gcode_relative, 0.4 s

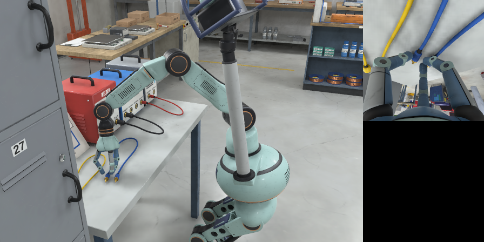R 399 384 893, -17 25 -95, -95 -29 9, 17, tips 0 -34 147, 7 3 146, -7 4 146. Base. Camera -302 1352 1696, 33 -83 -45, -93 -36 -1

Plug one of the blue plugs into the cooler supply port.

G91 G1 X0.0 Y1.5 Z-13.1 A-0.2 B0.8 C0.5 S14.8
